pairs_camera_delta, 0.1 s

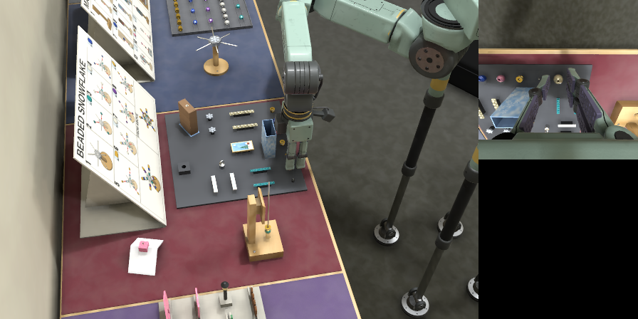R 129 -8 1420, 1 66 75, 17 74 -65, 30. Base. Camera 1110, 0 -66 -75

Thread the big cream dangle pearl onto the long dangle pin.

position x=+0 y=+2 z=+2 | base forward=+0 left=+0 turn_left=+0.0
